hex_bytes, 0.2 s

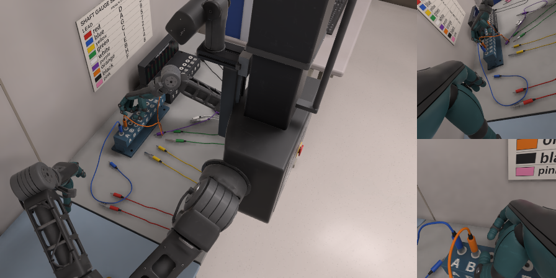R -260 1030 980, -28 76 -59, -91 -2 41, 12, tips 17 28 106, 17 66 108, 6 44 74, -10 40 66. L -350 922 589, 0 100 0, -10 0 -100, 96, tips 15 12 123, 21 -106 124, 4 -106 125, -13 -107 122. Base. Camera 1148, 3 76 65, 100 -3 0

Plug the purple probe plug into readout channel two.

83079D72A82A7AC6A3DEC8008008008008008008008008007FD80080D800800800800800800000800800800800800800800800800800800800800800800
